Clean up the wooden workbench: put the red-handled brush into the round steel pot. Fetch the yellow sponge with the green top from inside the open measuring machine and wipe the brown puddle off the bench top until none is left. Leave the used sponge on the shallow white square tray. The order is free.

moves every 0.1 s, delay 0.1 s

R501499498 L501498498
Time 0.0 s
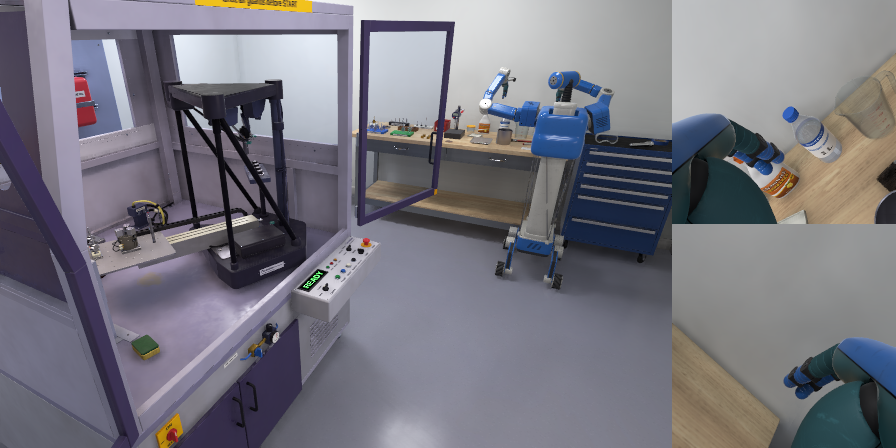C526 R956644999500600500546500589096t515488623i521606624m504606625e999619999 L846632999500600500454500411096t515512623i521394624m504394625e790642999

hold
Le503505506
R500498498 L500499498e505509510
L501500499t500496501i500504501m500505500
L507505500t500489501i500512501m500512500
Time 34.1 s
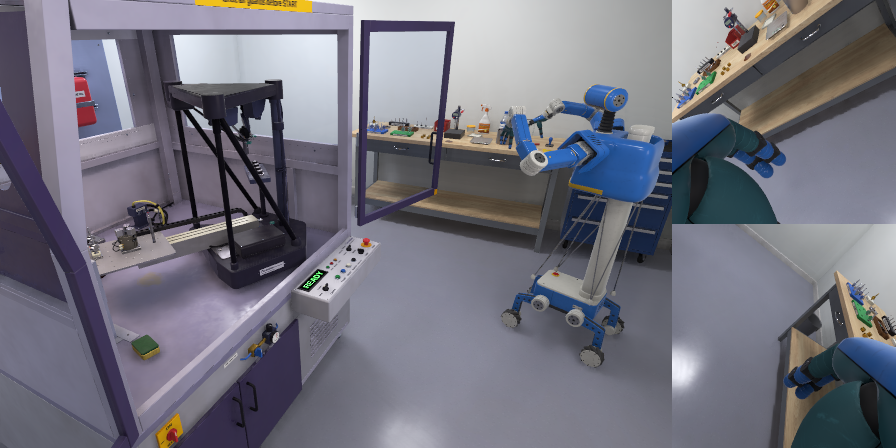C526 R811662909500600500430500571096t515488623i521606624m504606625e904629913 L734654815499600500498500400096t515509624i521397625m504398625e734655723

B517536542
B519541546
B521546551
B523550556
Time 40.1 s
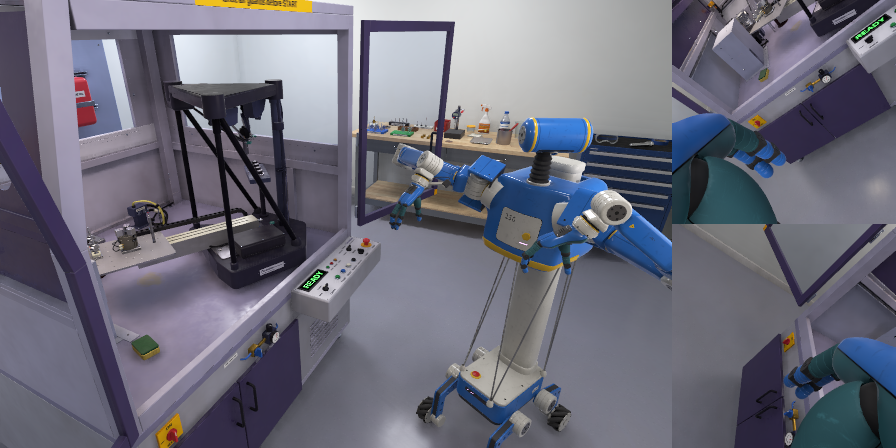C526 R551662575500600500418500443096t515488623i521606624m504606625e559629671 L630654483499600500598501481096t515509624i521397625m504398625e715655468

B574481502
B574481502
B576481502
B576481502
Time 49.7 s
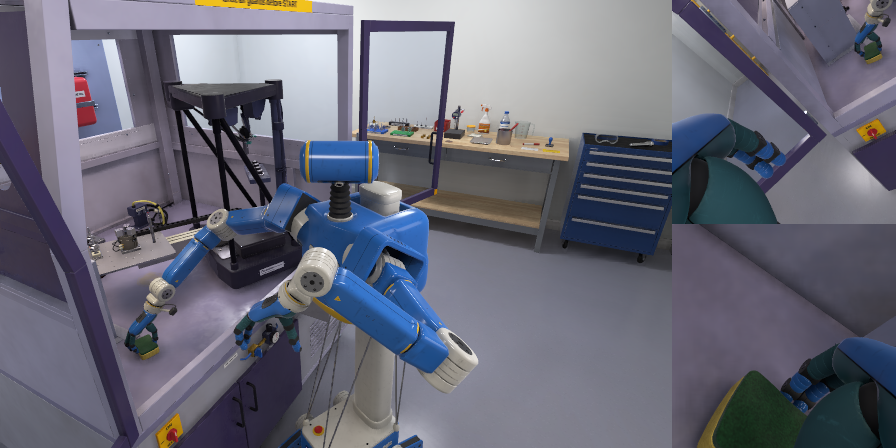C526 R317769542500600500423501436038t516522624i521573625m504576625e387673601 L459654414500600500599500484096t515509624i521397625m504398625e548655402

Rt501524492i499484496m501488497
Rt500518495i499487497
Rt500513497i500490498m500491499
Rt500508498i500494499m500493499
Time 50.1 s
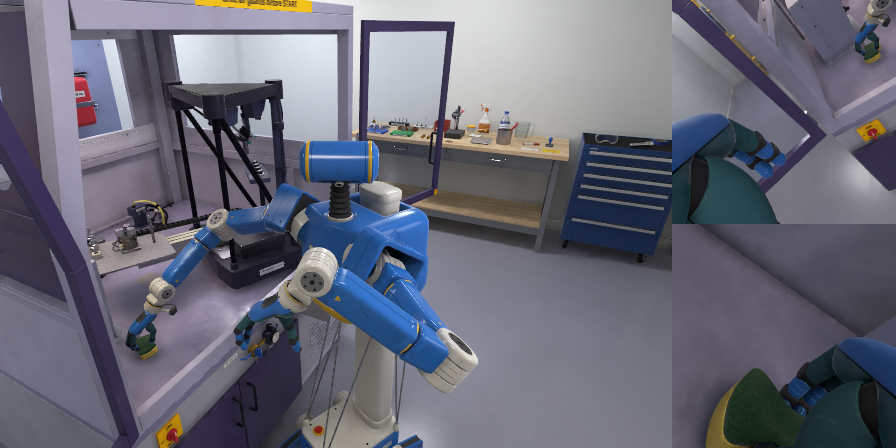C526 R317769542500600500423501436023t517530622i520567624m505570624e387673601 L459654414500600500599500484096t515509624i521397625m504398625e548655402

R501493500t499504500i500496500m500495500
R501483500t499503500i500497500
R502469499t499503500i500498500
R505457497t499505499m500495499
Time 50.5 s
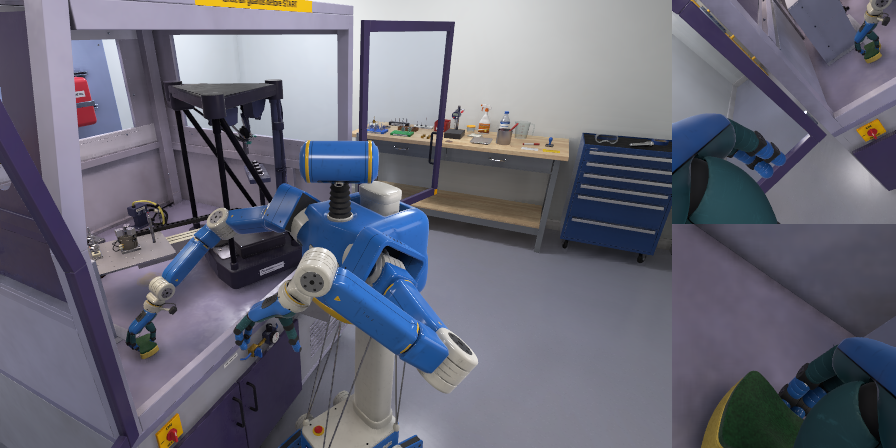C526 R317765542500600501423501436031t516524625i521569625m504570626e387669603 L459654414500600500599500484096t515509624i521397625m504398625e548655402

R509449495t499505499i500498499m500496499
R514446493t500505499i500498500
R519445489
R525447486500501500500t500506499
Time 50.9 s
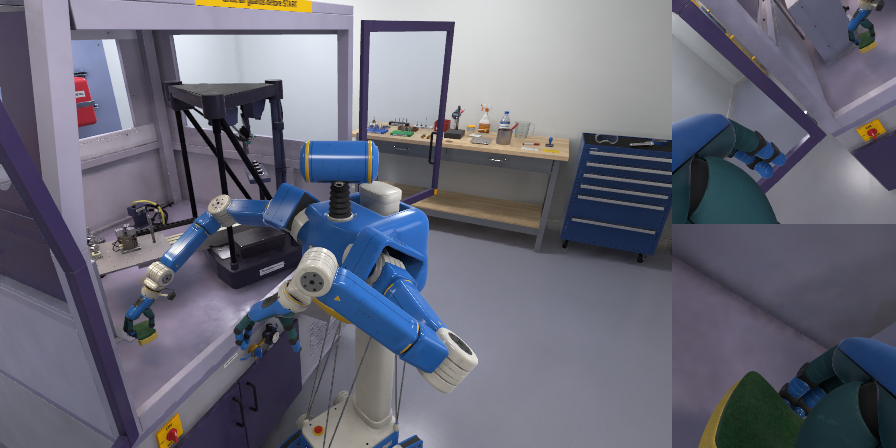C526 R320745540500600500423500436036t516520625i521571626m504571626e389657610 L459654414500600500599500484096t515509624i521397625m504398625e548655402

R530449483i500497499
R534452481m500496499
R534453480
R534453480500501499500t499507499
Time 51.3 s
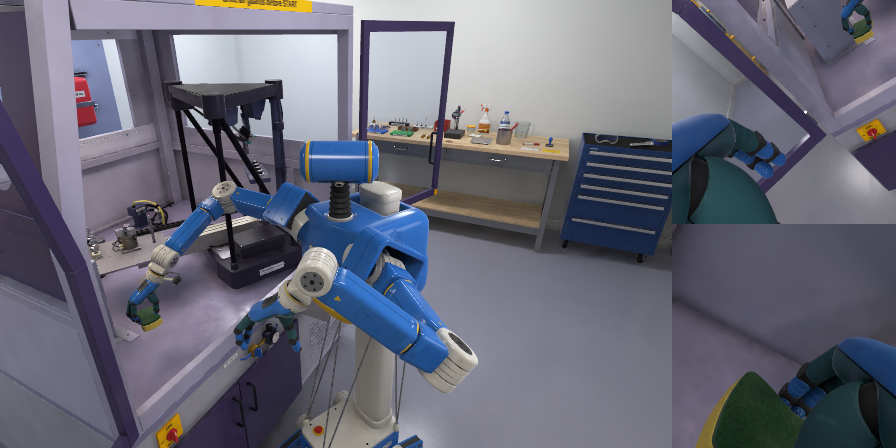C526 R332726533499600500422500437037t516518625i521571626m504571626e392647615 L459654414500600500599500484096t515509624i521397625m504398625e548655402

R533453480
R532455480
R532454479500501500500
R532455480t500509499
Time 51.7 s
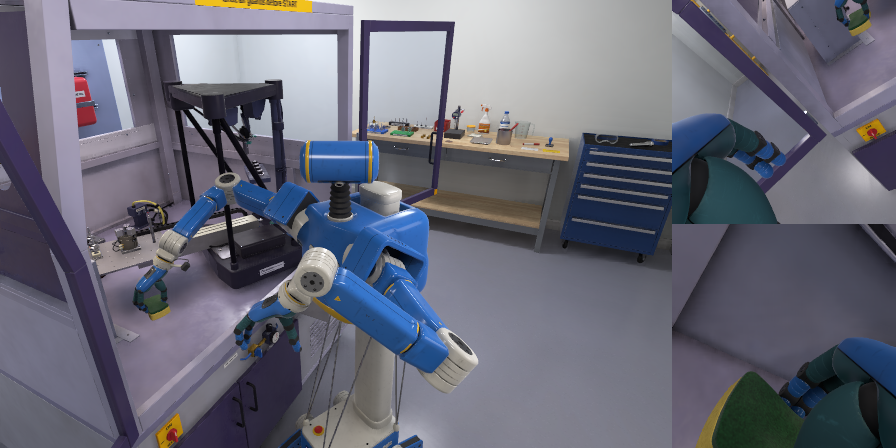C526 R345708524500600500421500438038t515518625i521571626m504571626e394640616 L459654414500600500599500484096t515509624i521397625m504398625e548655402

R532456480
R533456480m500495499
R533455480500501499500e494489489
R534454480
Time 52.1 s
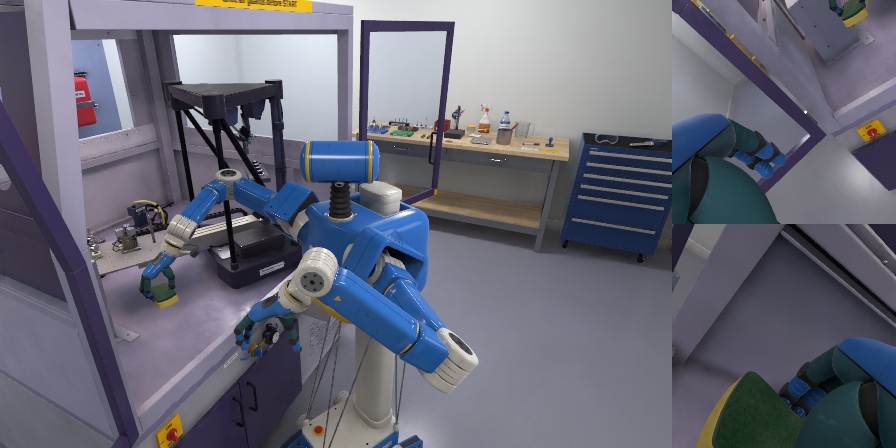C526 R358691516499600500421500439038t516518625i521571626m504571626e393636613 L459654414500600500599500484096t515509624i521397625m504398625e548655402

R532456480500501500500t500508499
R531457480
R528461482t500507499m500496499
R525465485
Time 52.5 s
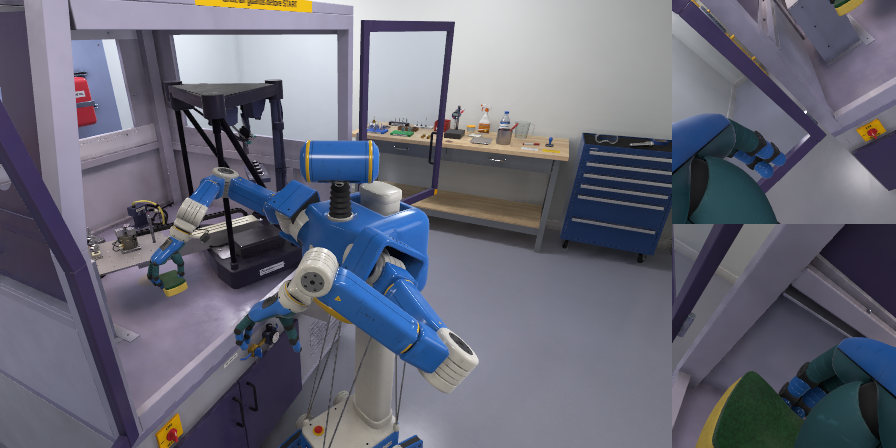C526 R370673508499600500420500440038t516518625i521571626m504571626e389632606 L459654414500600500599500484096t515509624i521397625m504398625e548655402

R520472488500501499500
R516477491
R511485494t500509499
R506492498m500495498
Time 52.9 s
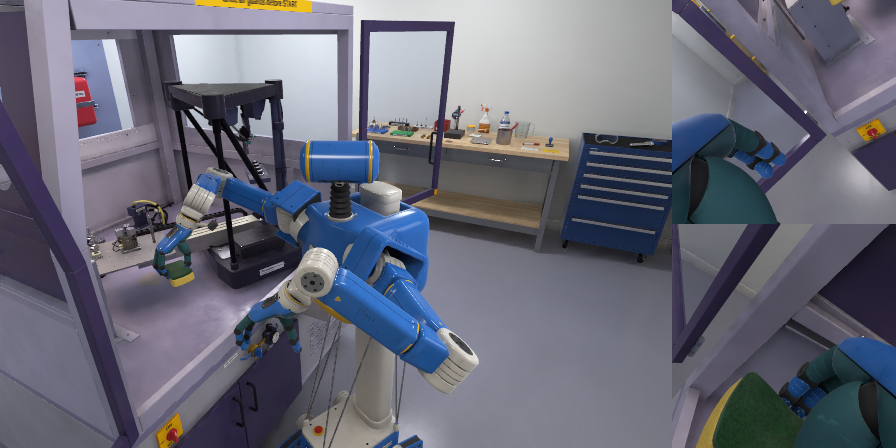C526 R378663503500600500419500441038t516518625i521571626m504571627e386630600 L459654414500600500599500484096t515509624i521397625m504398625e548655402

hold
hold
hold
Ri500496500
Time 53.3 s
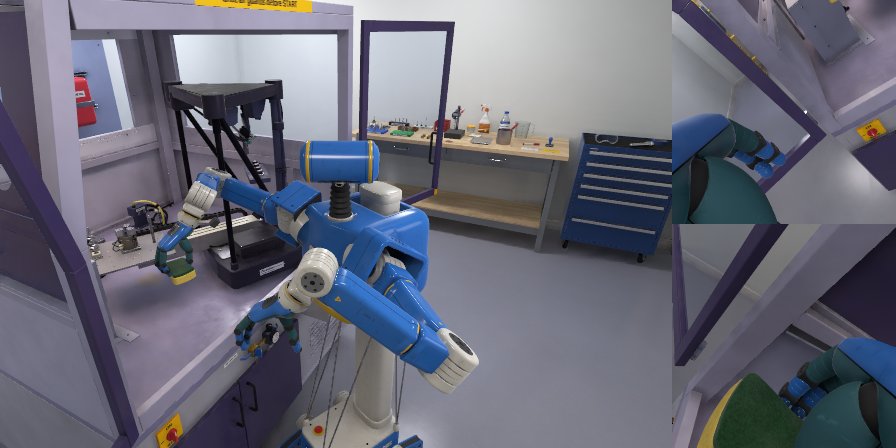C526 R378662503500600500419500441038t516518625i521571626m504571626e386630599 L459654414500600500599500484096t515509624i521397625m504398625e548655402

R500499501t500509499
R500500502
hold
Rt499508499i500497499
